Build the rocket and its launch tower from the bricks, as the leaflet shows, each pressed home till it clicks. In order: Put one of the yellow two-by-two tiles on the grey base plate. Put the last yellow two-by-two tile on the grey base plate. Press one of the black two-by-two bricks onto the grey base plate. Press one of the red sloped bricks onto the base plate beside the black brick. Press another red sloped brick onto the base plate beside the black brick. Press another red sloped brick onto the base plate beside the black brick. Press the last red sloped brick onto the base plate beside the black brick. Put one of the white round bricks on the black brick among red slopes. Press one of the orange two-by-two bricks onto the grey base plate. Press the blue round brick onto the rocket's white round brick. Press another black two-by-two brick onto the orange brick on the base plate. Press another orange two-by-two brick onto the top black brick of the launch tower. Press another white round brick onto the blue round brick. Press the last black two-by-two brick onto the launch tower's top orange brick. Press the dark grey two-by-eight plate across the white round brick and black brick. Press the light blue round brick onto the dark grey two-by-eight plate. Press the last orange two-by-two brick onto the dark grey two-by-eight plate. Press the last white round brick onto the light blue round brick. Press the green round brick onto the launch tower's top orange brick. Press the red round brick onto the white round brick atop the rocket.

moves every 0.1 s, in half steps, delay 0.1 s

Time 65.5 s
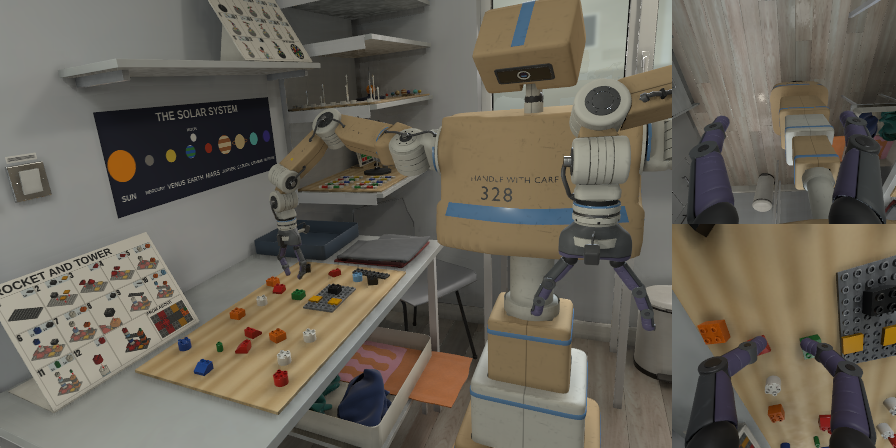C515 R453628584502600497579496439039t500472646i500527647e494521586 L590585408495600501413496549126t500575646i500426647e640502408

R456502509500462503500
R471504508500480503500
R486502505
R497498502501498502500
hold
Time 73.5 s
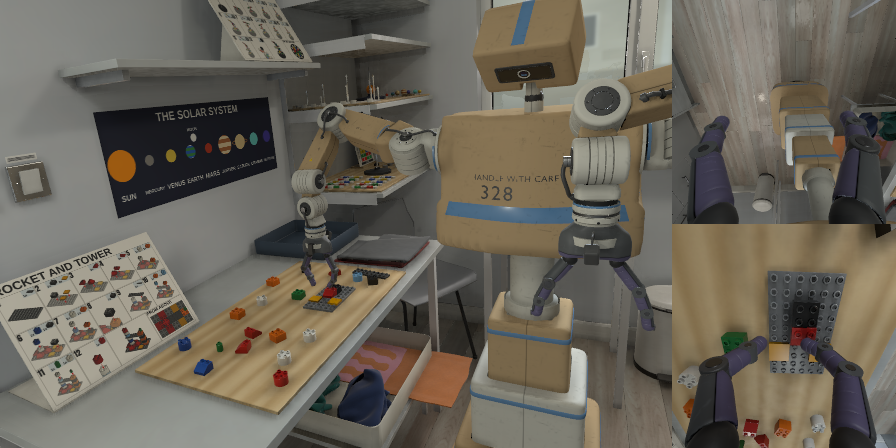C515 R478631566502600498588497452039t500472646i500527647e501517592 L590585408496600501413496549126t500575646i500426647e640502408

R503510500
R503510500
R502512503
R502510503
R501506502
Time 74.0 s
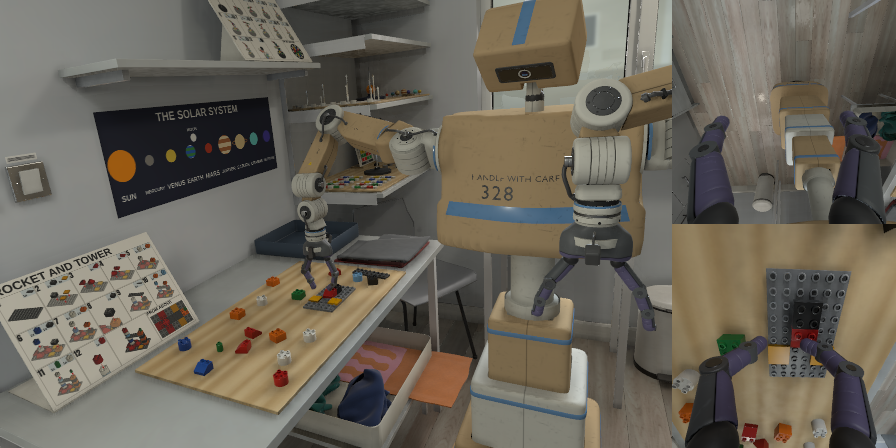C515 R478634566502600498588497452038t500472646i500527645e500518591 L591585408495600501413496549126t500575646i500426647e640502408

hold
R501502502
R502498503e501506502
R504492505e506502505
R504486505
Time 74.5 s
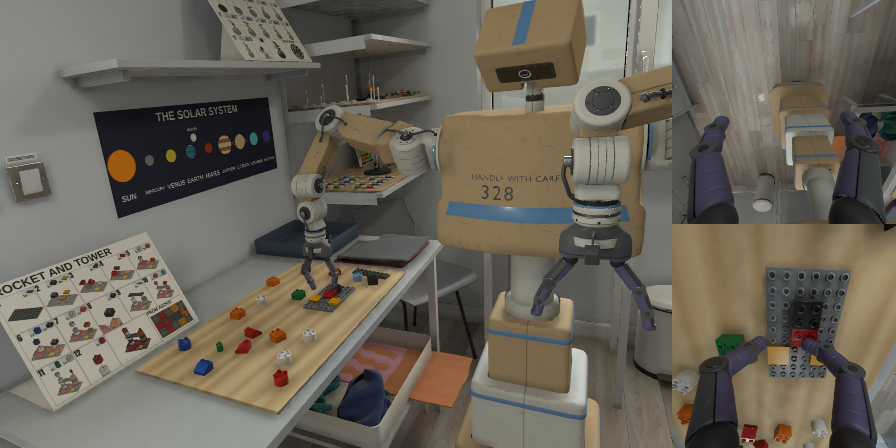C515 R478633566503600498588497452040t500472646i500528646e500519592 L590585408496600501413496549126t500575646i500426647e640502408

R502480503
hold
hold
hold
hold
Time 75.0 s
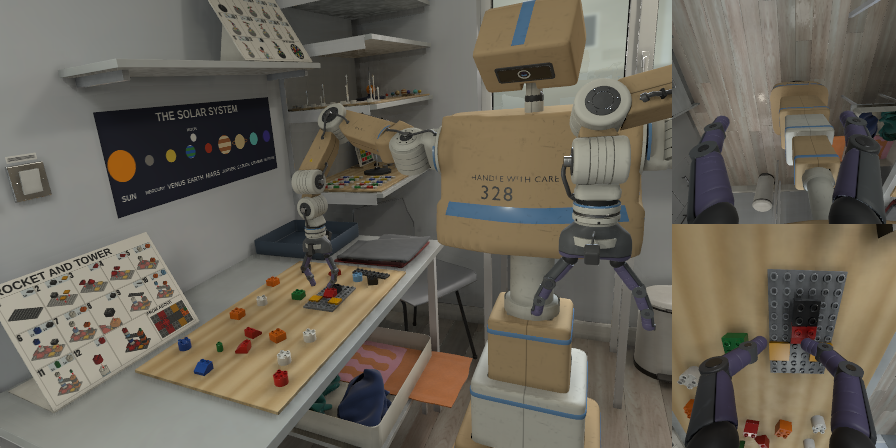C515 R478631566502600498588497452039t500472646i500528646e501517592 L590585408495600501413496549126t500575646i500426647e640502408

R493482491
R480470478
R458472452500504500500
R435486429500508500500
R419494416500512500500
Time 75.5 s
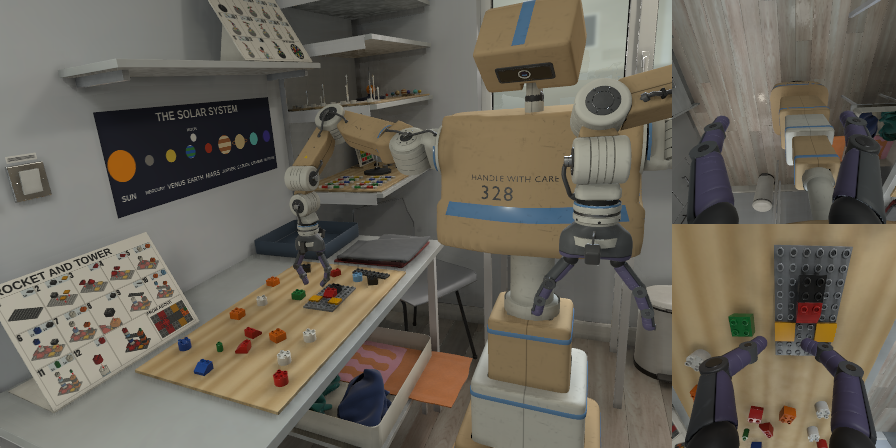C515 R472627559502600498587497450039t500472646i500528646e499517590 L591585408495600501413496549126t500575646i500426647e640502408

R416498411500514500500
R419500411500514500500
R419500411501514502500
R417500410501514502500
R419502411501514502500
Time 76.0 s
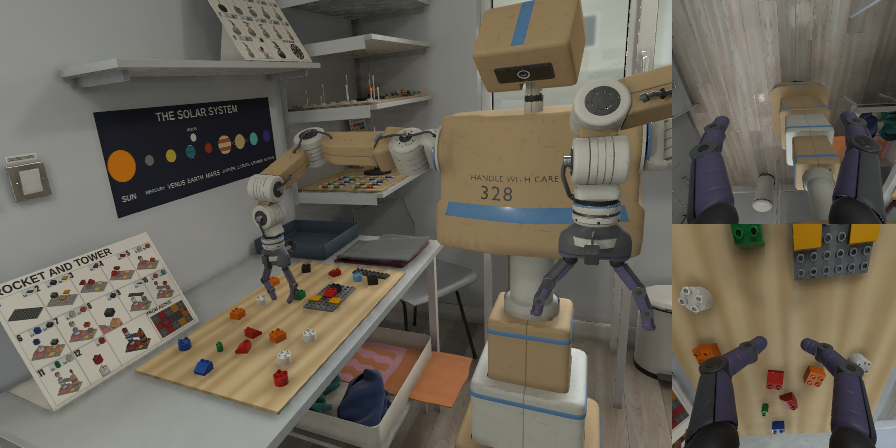C515 R447627534503600498579497439039t500472646i500528646e480534570 L590585408495600501413496549126t500575646i500426647e640502408

R426502418501512502500
R439500431500510503500
R458500452e482522418
R475502471e489506443
R487500490502500503500e497500467
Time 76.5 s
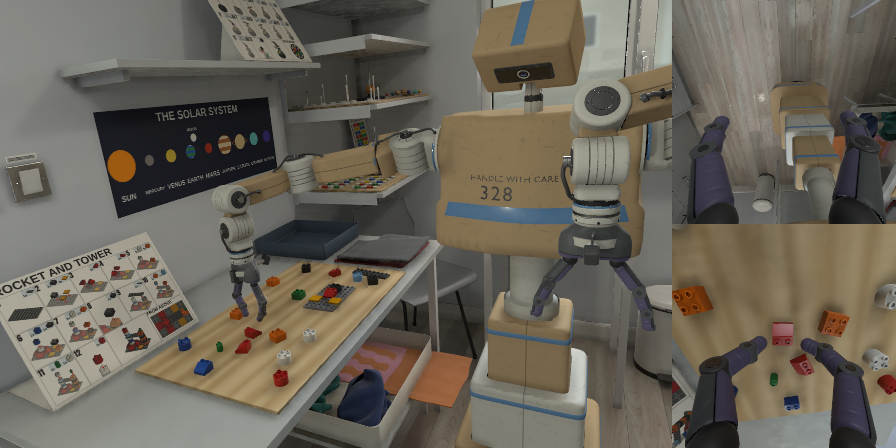C515 R433629519503600497575496434039t500472646i500528646e474544550 L590585408495600501413496549126t500575646i500426647e640502408

R496498498
hold
hold
hold
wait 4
R506516501
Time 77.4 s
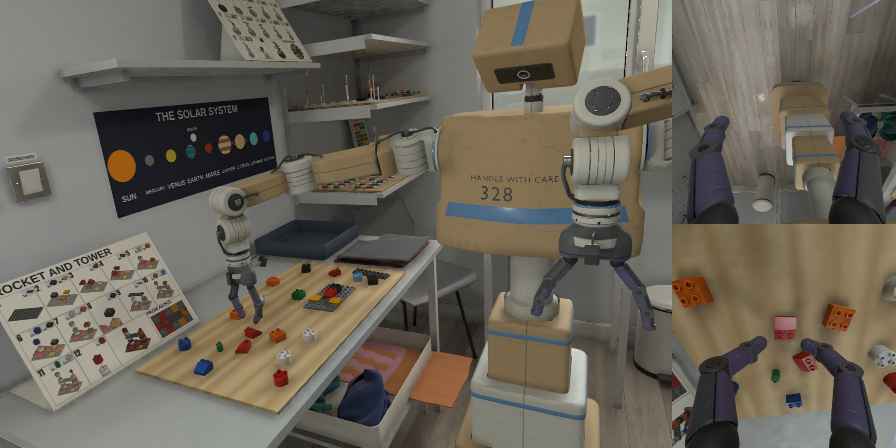C515 R432629518502600498575497434039t500472646i500528646e473544546 L590585408496600501413496549126t500575646i500426647e640502408

R507534499498498501500
R507536499
R504526499
R504516499
R504510499
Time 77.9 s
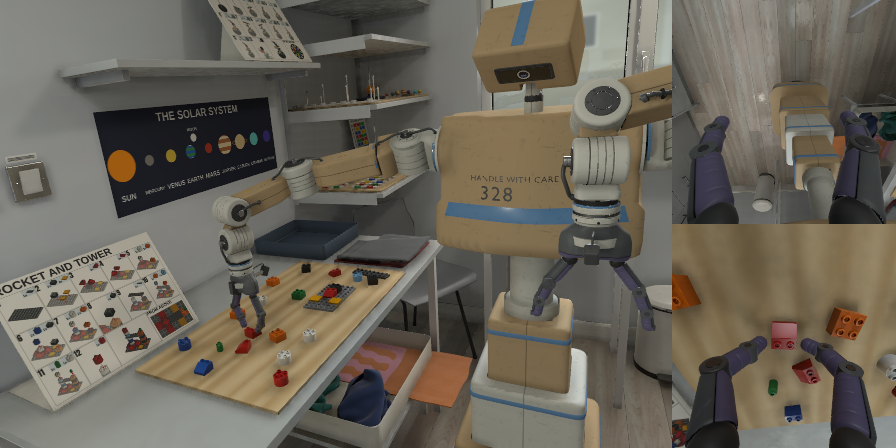C515 R432636518502600497575497434039t500472646i500528646e473547545 L590585408496600501413496549126t500575646i500426647e640502408

R504502502
hold
hold
Rt500507500i500494500
Rt500513500i500488500
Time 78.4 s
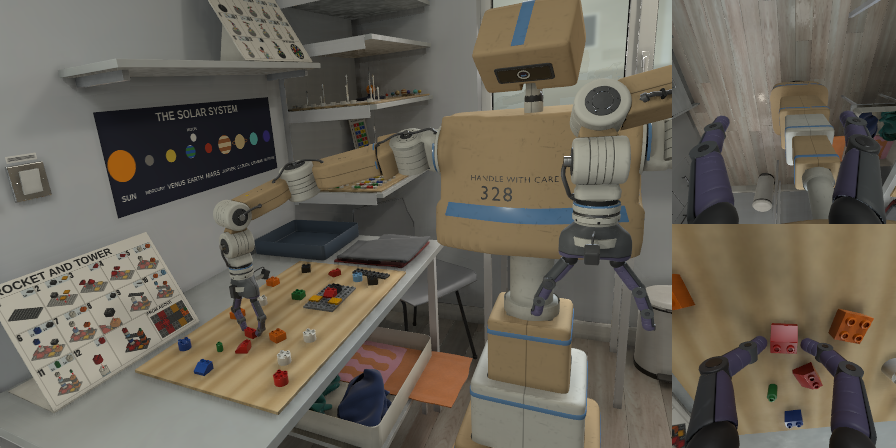C515 R432638518502600497575497434036t500473646i500526646e473547545 L590585408496600501413496549126t500575646i500426647e640502408

Rt500513500i500488500
Rt500506500i500490500
Rt500503499i500498499
Rt500509497i500490497
Rt500514495i500484494
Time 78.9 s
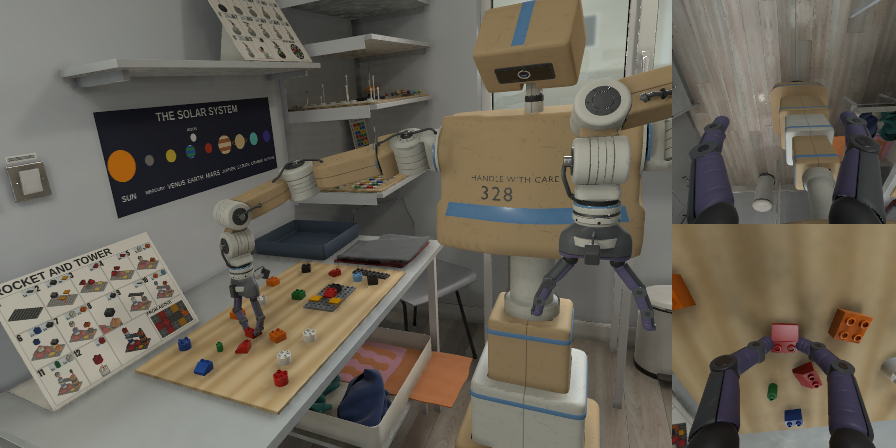C515 R432638518502600497575497434023t500481647i500521647e473547545 L590585408495600501413496549126t500575646i500426647e640502408

Rt500515495i500480493
hold
R506494501t500513495
R511480507
R518464517
R542460541500498500500
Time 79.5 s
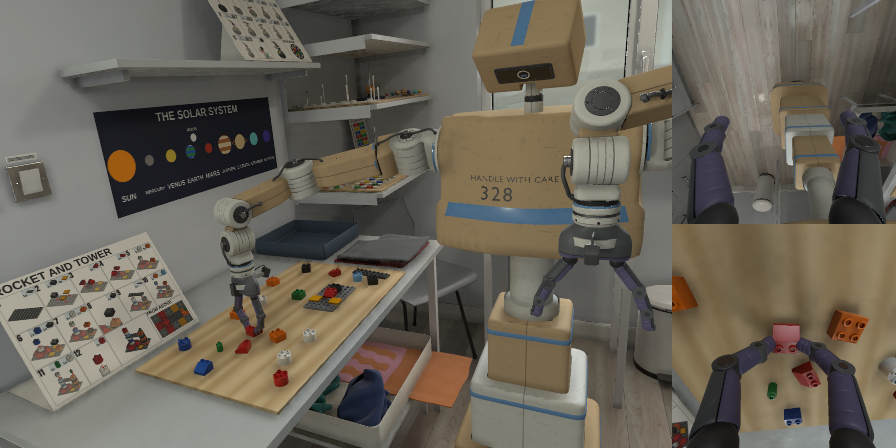C515 R433635519501600497575497434021t500483647i500520647e474545549 L590585408496600501413496549126t500575646i500426647e640502408

R565466564500494500500
R581474581500492500500
R586480585499490498500
R586486585499490498500
R586488585499488498500e552442576
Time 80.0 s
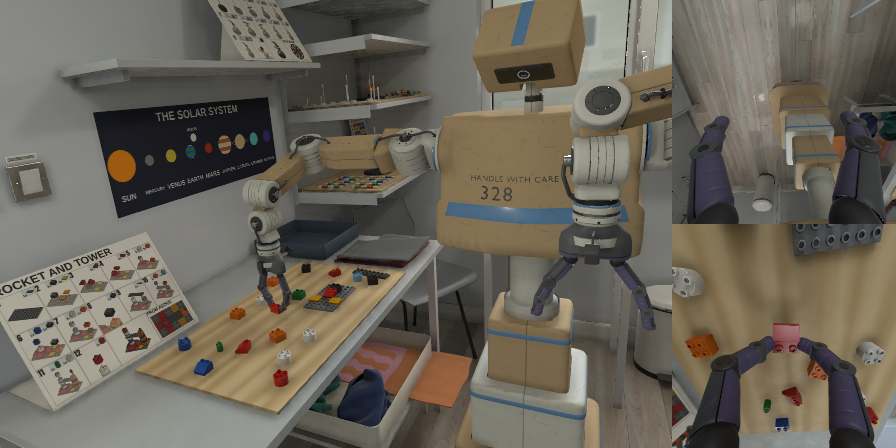C515 R452629538501600498580498440024t500482647i500522648e482531574 L590585408496600501413496549126t500575646i500426647e640502408

R590486587500488497500e557446570
R589486585499488496500e559448560
R589486588499488498500e566448555
R585486586499488498500e569452550
R586484585499490498500e574456546
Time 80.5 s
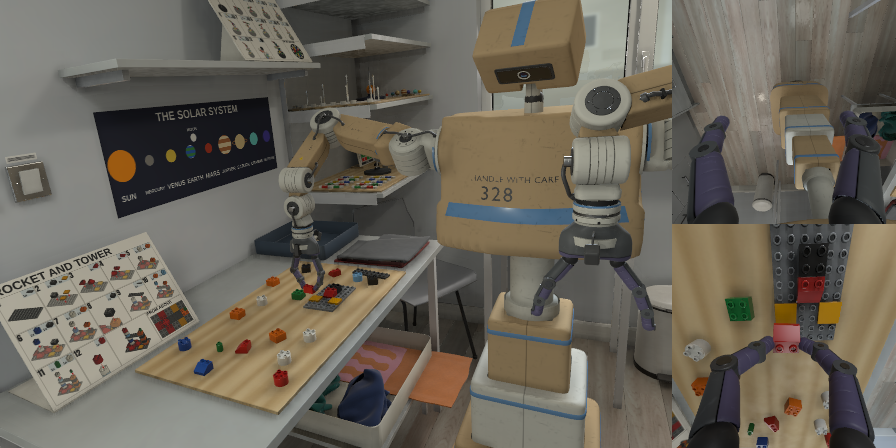C515 R474626560501600498586498449026t500482647i500524648e499517590 L590585408496600501413496549126t500575646i500426647e640502408

R582486583499490498500e577462541
R572496573499492498500
R559506560499494498500
R537516537
R518522517
